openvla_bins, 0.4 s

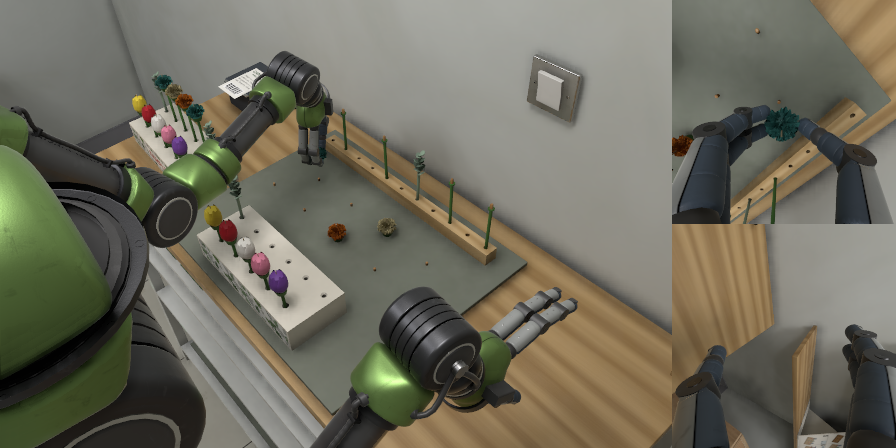R 242 155 775, 77 -7 64, 26 -87 -41, 126, tips 0 -75 146, 12 74 147, -12 74 147. L -38 -151 1327, 8 70 71, 28 -70 66, 30, tips 0 24 145, 12 -23 146, -12 -24 146. Base. Camera 909, -8 -71 -70

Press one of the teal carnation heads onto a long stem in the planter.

128 128 128 128 128 128 255 128 128 128 128 128 128 128 128 128 148 65 104 128 128 128 30 128 128 128 128 128 128 128 128 128 128 128 128
